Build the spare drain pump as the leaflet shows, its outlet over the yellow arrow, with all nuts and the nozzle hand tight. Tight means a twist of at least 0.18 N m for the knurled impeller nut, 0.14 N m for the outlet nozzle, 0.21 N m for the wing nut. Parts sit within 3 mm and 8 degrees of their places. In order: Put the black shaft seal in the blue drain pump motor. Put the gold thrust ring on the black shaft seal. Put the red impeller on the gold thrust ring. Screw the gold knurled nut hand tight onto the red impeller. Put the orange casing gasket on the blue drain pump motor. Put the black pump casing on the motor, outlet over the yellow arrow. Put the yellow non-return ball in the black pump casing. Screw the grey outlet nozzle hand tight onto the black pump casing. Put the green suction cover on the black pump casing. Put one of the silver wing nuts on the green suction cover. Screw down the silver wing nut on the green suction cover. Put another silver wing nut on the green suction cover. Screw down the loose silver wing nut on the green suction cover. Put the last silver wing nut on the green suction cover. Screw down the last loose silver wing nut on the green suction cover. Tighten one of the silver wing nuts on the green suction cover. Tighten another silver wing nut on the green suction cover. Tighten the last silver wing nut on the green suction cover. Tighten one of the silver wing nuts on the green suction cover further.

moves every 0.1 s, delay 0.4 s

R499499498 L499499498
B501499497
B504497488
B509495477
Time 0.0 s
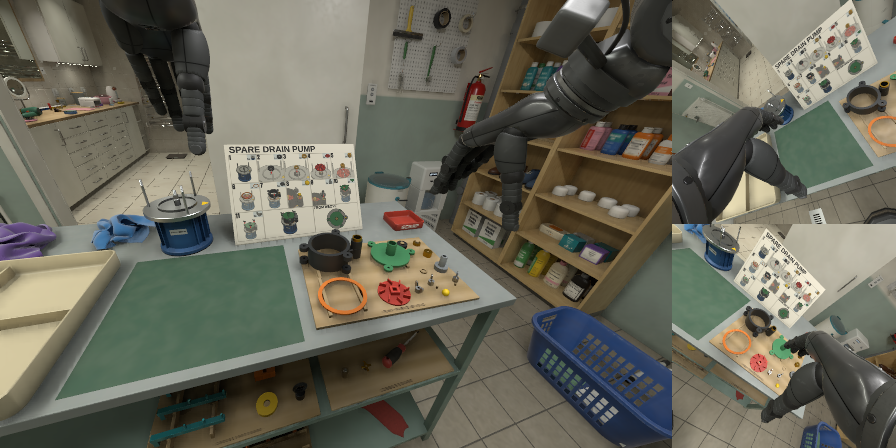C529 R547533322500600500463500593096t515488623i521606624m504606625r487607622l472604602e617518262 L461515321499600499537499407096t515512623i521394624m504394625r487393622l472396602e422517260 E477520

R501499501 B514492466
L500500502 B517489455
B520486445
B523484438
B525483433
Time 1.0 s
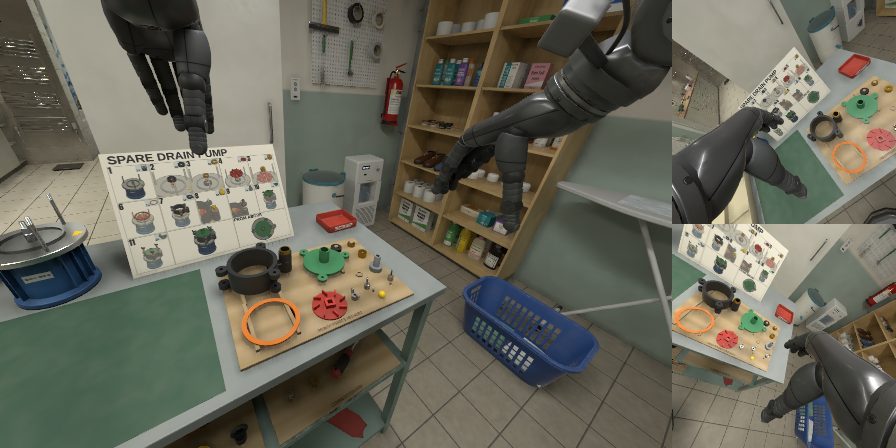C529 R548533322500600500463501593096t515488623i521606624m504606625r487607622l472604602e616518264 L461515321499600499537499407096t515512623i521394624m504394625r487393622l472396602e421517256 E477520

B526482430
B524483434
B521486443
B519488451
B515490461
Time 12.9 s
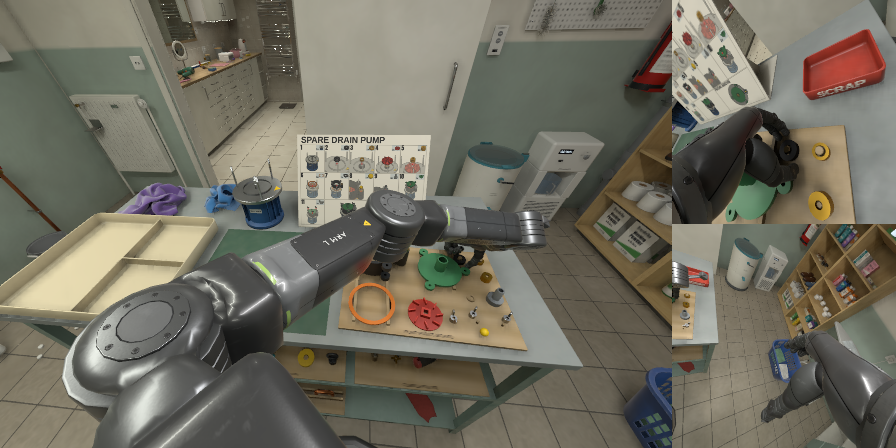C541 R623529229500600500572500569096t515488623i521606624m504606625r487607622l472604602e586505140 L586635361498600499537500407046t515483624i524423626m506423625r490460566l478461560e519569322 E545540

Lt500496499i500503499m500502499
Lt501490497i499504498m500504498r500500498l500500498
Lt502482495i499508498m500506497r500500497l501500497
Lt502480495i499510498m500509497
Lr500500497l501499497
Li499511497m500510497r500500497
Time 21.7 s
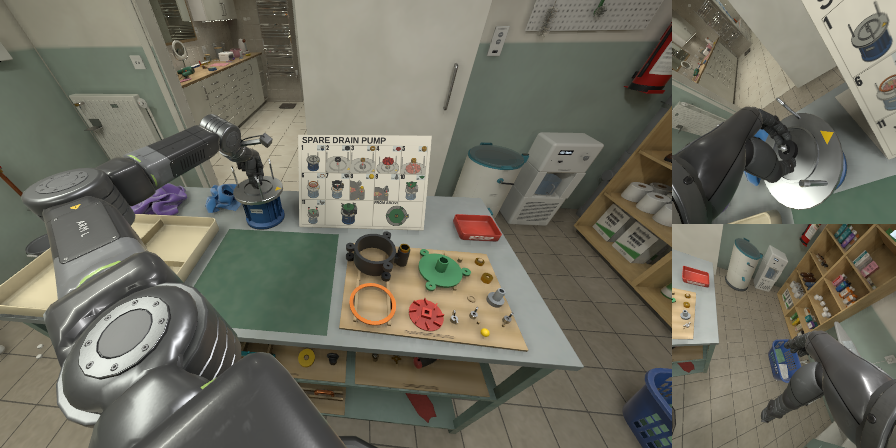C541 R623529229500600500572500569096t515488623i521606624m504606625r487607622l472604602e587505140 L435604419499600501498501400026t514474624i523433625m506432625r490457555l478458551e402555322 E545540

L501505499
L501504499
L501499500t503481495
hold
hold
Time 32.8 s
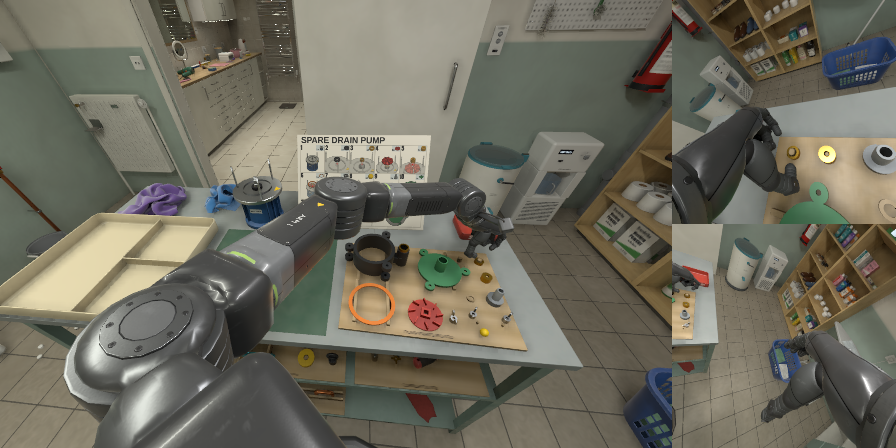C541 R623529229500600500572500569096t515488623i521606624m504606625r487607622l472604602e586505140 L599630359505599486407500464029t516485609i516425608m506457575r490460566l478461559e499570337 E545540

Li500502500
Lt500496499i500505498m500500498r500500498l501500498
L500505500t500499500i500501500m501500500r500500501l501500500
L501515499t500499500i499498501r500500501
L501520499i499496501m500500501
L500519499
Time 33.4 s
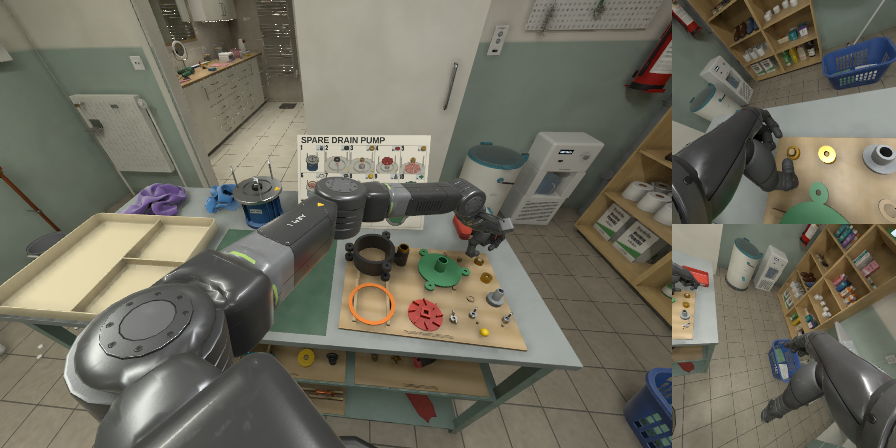C541 R623529229500600500572500569096t515488623i521606624m504606625r487607622l472604602e586505140 L599630359505599486407500464021t516480607i517430607m506457574r490460566l478461559e499570337 E545540

L500513500
L499509501
L499504501
hold
L499499500
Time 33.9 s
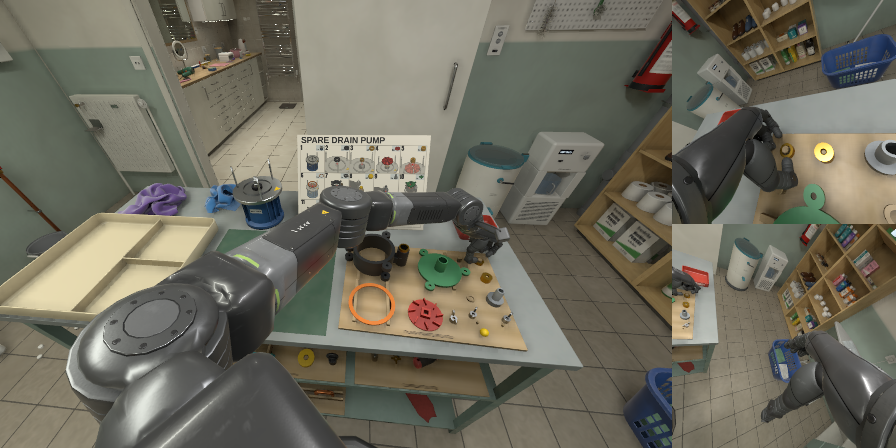C541 R623529229500600500572500569096t515488623i521606624m504606625r487607622l472604602e586505140 L600637359505599486407499464020t516478606i517428607m506457574r490460566l479461559e501574335 E545540

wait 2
Lt501497500i501503500
L498500500t501495500i501505500
hold
Li500505500
Li500505500
Lt500498500
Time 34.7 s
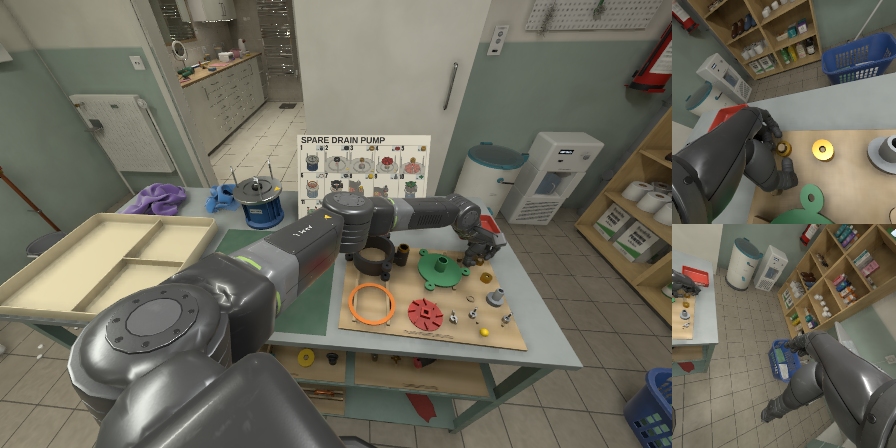C541 R623529229500600500572500569096t515488623i521606624m504606625r487607622l472604602e586505140 L600640359505599486407500464019t517477606i517430607m506457574r490460566l479461559e502576334 E545540

Lt500498500i500505500
Lt500500499i500501500
Lt500498499i501503499m500500499r500500498l500500499
Lt500495498i501505497m500500497r500500497l500500497
hold
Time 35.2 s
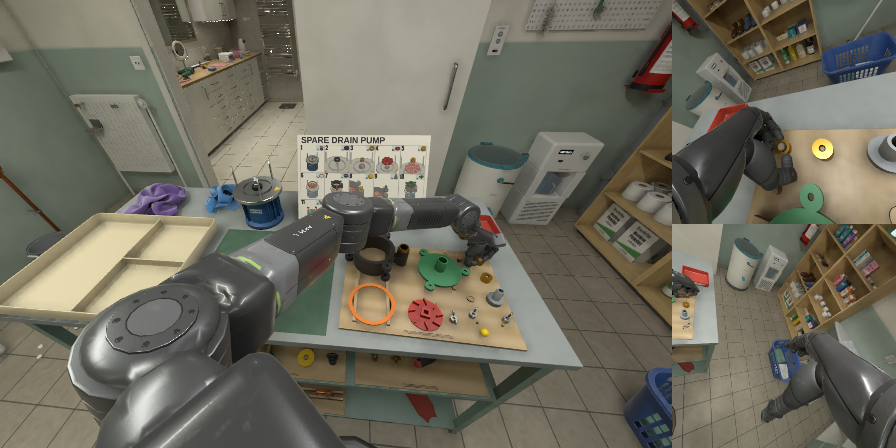C541 R623529229500600500572500569096t515488623i521606624m504606625r487607622l472604602e586505140 L600640359505599487407500464011t517473606i518436608m506457574r490460566l479461559e502576334 E545540

Lt501494498i501507497m500500497r500500497l501499497
L499496500m500500497r500500497l501499498
L498481500m500500497l501499498
L495465501500499500500t500495498m500500497r500500497l500500498
L480462506500496500500e474475519
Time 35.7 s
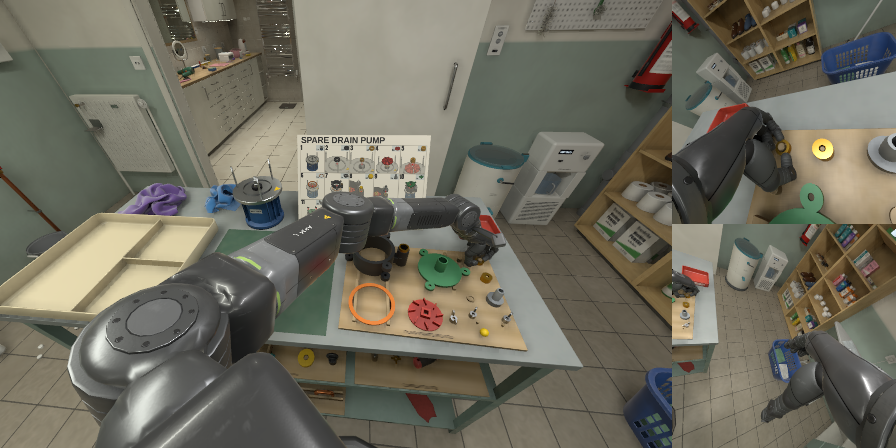C541 R623529229500600500572500569096t515488623i521606624m504606625r487607622l472604602e586505140 L600641359505599487407500464010t517471606i518437608m506457571r490460563l479461557e502576334 E545540

L463469512500493500500m500500497r500499497l500500498
L451478517500490500500
L448484519500490500500m500500497r500499498l500499498
L446487519499490500500
L445488518499490500500e448488508
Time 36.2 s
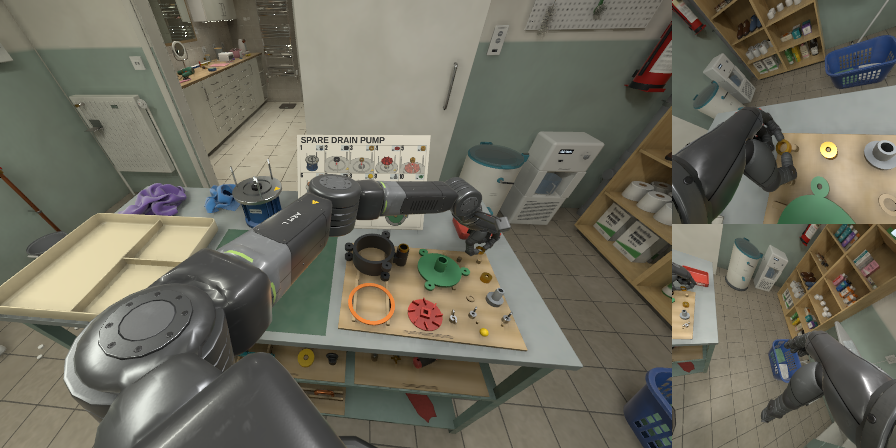C541 R623529229500600500572500569096t515488623i521606624m504606625r487607622l472604602e585505140 L595628361505599487408500460009t518471606i518437608m506457567r490460559l479460554e496569339 E545540

L448487517500490500500t499495498m500499499r500499499l500499499
L449487518500489500500
L449488517499489501500
L448487517499490501500m500499499r499499499
L446487518500490500500
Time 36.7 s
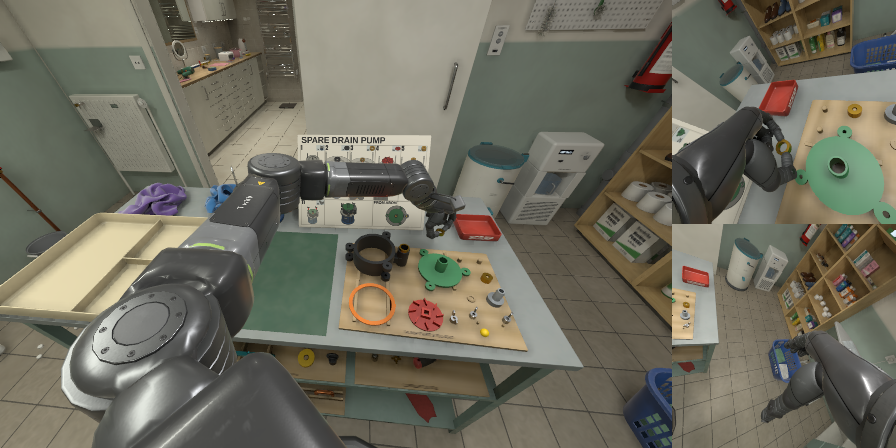C541 R623529229500600500572500569096t515488623i521606624m504606625r487607622l472604602e586506140 L568620371508599489418500443009t518471606i518437608m506457564r490459557l478459551e469562347 E545540

L446488518500490500500
L448488517500490500500
L449487516500490501500
L449487516499490501500
L450487517499490500500
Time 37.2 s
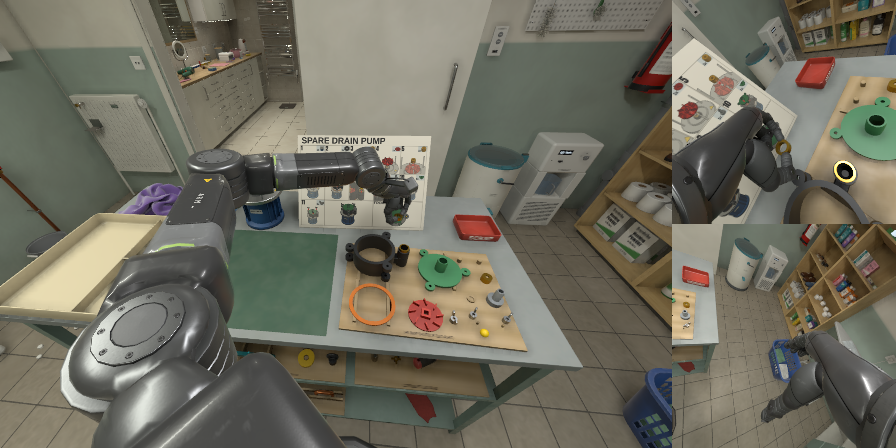C541 R624530229500600500572500569096t515488623i521606624m504606625r487607622l472604602e586506140 L540614381510599491431500428010t517471607i518436608m506455562r490458556l478458551e444559346 E545540

L448488519500489500500
L449488519500490500500
L449486519500490501500
L449486518500489501500
L450486518500490500500
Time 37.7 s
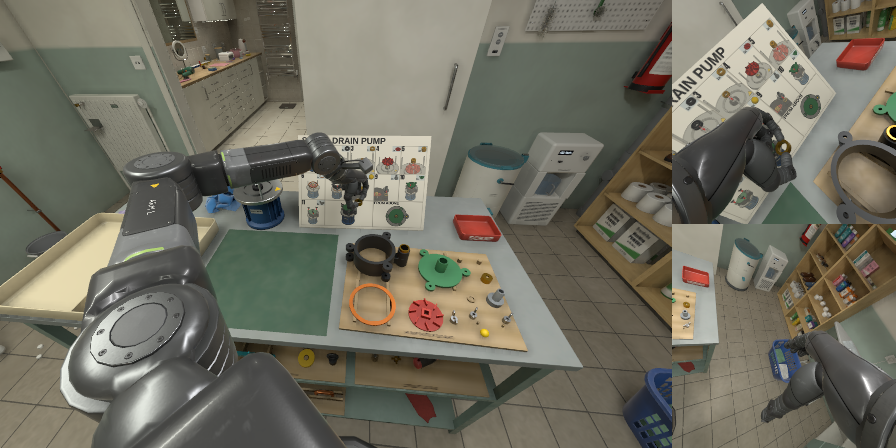C541 R624530229500600500572500569096t515488623i521606624m504606625r487607622l472604602e587506140 L512607391512599492446500416010t517471607i518436608m506455562r490458556l478458551e424557339 E545540

L450486517500490500500
L449486517500489501500
L449486518500489500500
L450487518500490500500e488501489
L451488518500490501500e491503491
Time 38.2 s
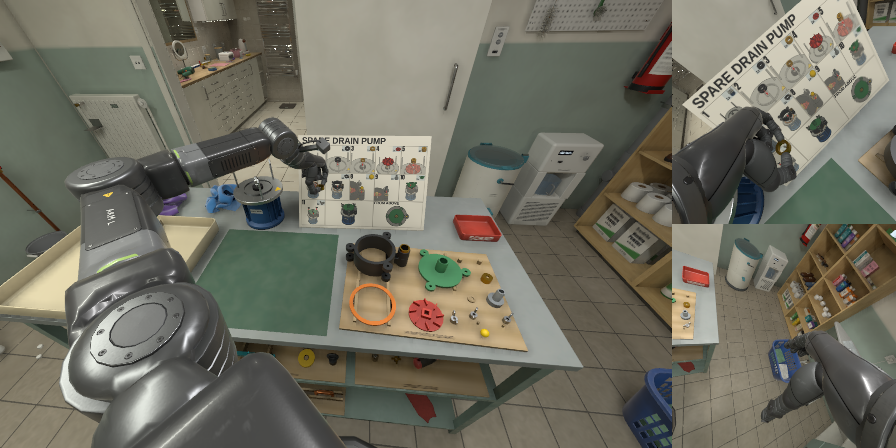C541 R624529229500600500572500569096t515488623i521606624m504606625r487607622l472604602e587506140 L485601401513599495463500407010t517471607i518436608m506455562r490458556l478458551e411555330 E545540

L449487518500489501500e493502493
L448485518500489500500e494500495
L452487517500490500500e497500498
L456491515500491501500e499500500
L471504510500494501500e498500499
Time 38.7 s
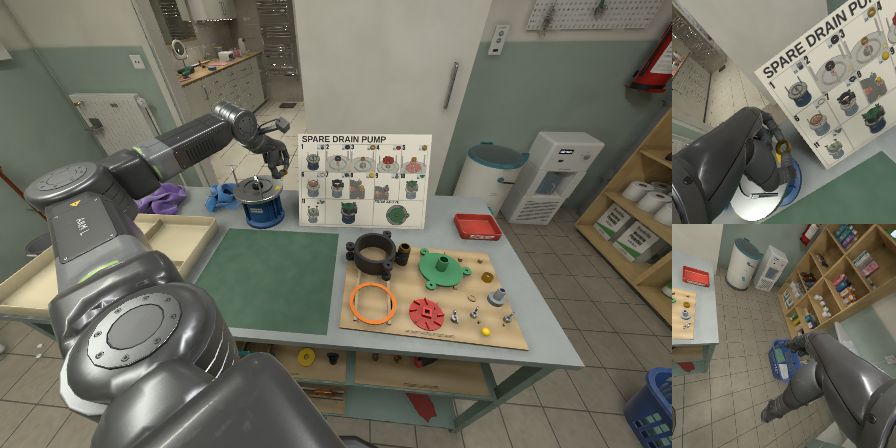C541 R623528229500600500572500569096t515488623i521606624m504606625r487607622l472604602e587505140 L454592412514599498484500401010t517471607i518436608m506455562r490458556l478458551e403554322 E545540

L487517505500497501500e498501498
L497522502
L500521501
L501512500
L502504500
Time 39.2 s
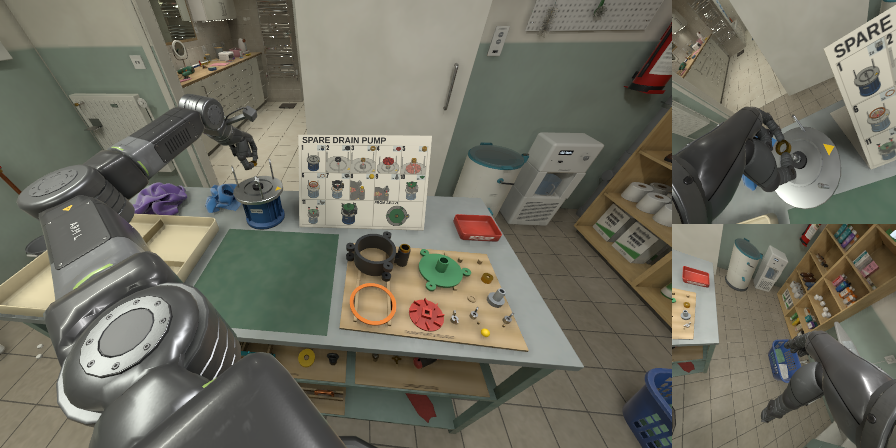C541 R624529229500600500572500569096t515488623i521606624m504606625r487607622l472604602e587505140 L435592419514599499497499400010t517471607i518436608m506455562r490458556l478458551e402555321 E545540

hold
hold
hold
hold
hold
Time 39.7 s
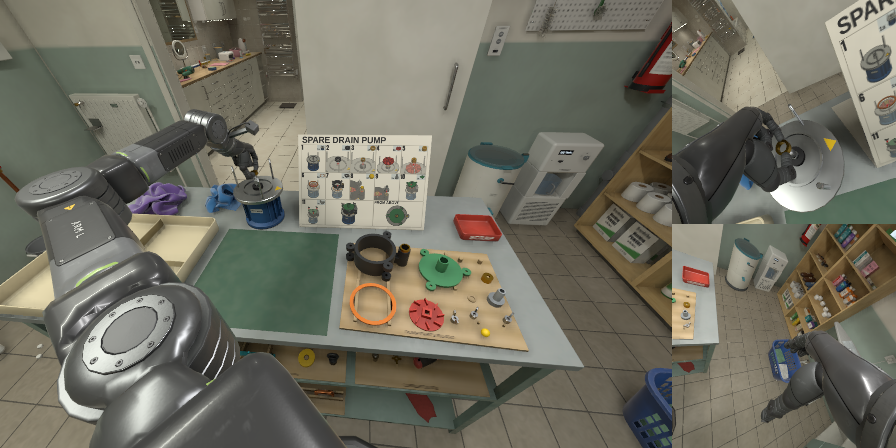C541 R624529229500600500572500569096t515488623i521606624m504606625r487607622l472604602e587505140 L434599420514599499498499400010t517471607i518436608m506455562r490458556l478458551e402555321 E545540

L503499500
L504499500
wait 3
L501501498501500503500
L502502497501500505500
L502501497501500504500
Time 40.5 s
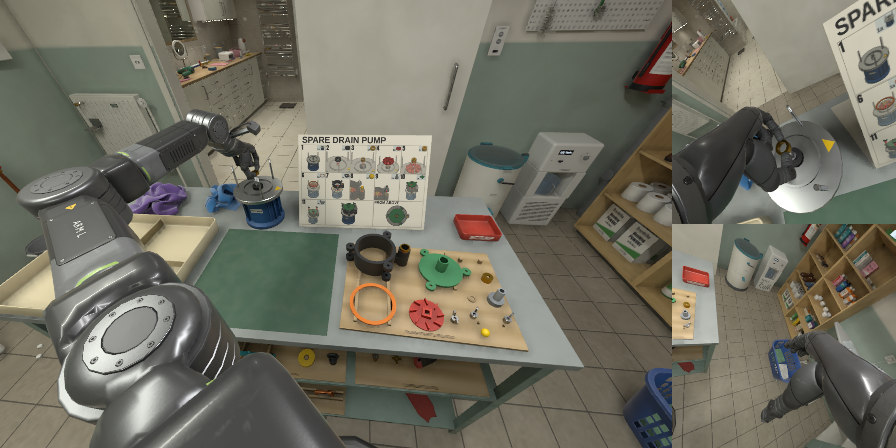C541 R624529229500600500572500569096t515488623i521606624m504606625r487607622l472604602e587505140 L435599420514599499498500400010t517471607i518436608m506455562r490458556l478458551e402555321 E545540

L502500499
hold
hold
hold
L501500500
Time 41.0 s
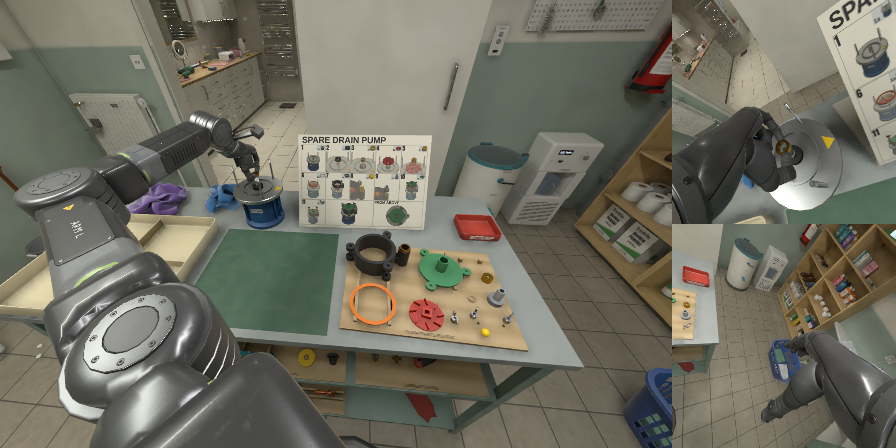C541 R624529229500600500572500569096t515488623i521606624m504606625r487607622l472604602e587505140 L435600419509600501498501400010t517471607i518436608m506455562r490458556l478458551e401555321 E545540

L501502500
L500503500
L500504499
L501504499
L502503500
L502502500
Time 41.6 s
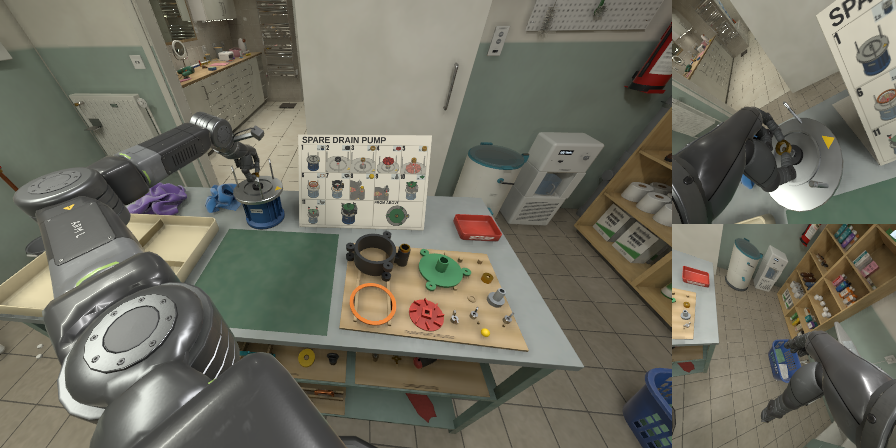C541 R624529229500600500572500569096t515488623i521606624m504606625r487607622l472604602e587505140 L435601419509600501498501400010t517471607i518436608m506455562r490458556l478458551e401555321 E545540

L502503500
L501504500
L501504500
L502504500
L502504500
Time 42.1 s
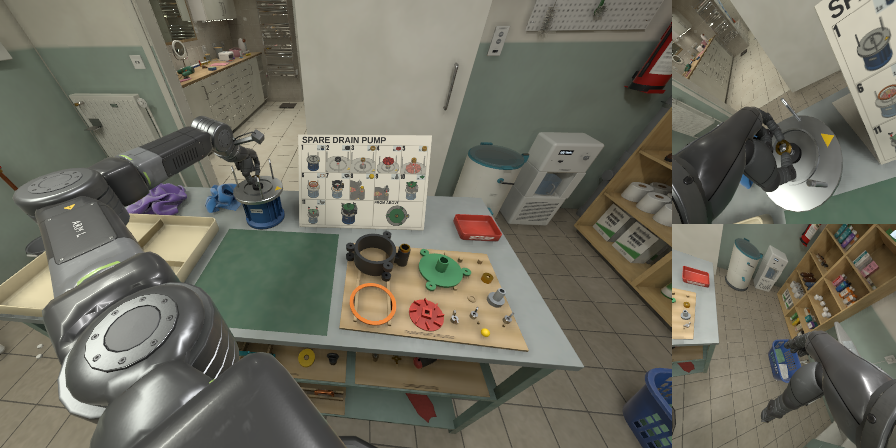C541 R623529229500600500572500569096t515488623i521606624m504606625r487607622l472604602e587505140 L435603419509600501498501400010t517471607i518436608m506455562r490458556l478458551e401555320 E545540

L501504500
L501504500
L502505500
L501505500
L501498500
